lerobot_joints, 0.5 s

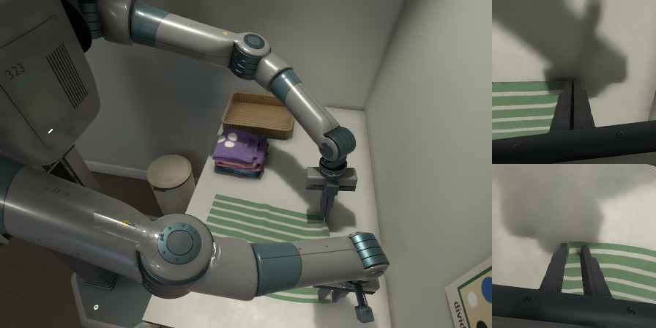R joints 72 8 -90 32 -95 74 -71, 776 -154 14, -4 3 -100, -100 -8 4, 23. L joints 75 13 -97 54 85 -65 -43, 761 82 34, 8 -11 -99, 99 9 7, 2. Torso joints 779. Base. Camera 623 -424 772, -14 66 -74, 98 19 -1
{"right_j1.pos": 71.5, "right_j2.pos": 8.3, "right_j3.pos": -90.1, "right_j4.pos": 32.1, "right_j5.pos": -94.7, "right_j6.pos": 74.2, "right_j7.pos": -70.6, "right_grip.pos": 18, "left_j1.pos": 74.7, "left_j2.pos": 13.2, "left_j3.pos": -97.4, "left_j4.pos": 54.5, "left_j5.pos": 85.3, "left_j6.pos": -64.6, "left_j7.pos": -42.7, "left_grip.pos": 1, "t1.pos": 778.6, "forward.pos": 0.0, "left.pos": 0.0, "turn_left.pos": 0.0}

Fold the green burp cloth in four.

{"right_j1.pos": 71.3, "right_j2.pos": 9.7, "right_j3.pos": -90.4, "right_j4.pos": 35.4, "right_j5.pos": -95.2, "right_j6.pos": 73.9, "right_j7.pos": -68.6, "right_grip.pos": 8, "left_j1.pos": 74.7, "left_j2.pos": 13.1, "left_j3.pos": -97.4, "left_j4.pos": 54.3, "left_j5.pos": 85.3, "left_j6.pos": -64.6, "left_j7.pos": -42.8, "left_grip.pos": 0, "t1.pos": 778.3, "forward.pos": 0.0, "left.pos": 0.0, "turn_left.pos": 0.0}
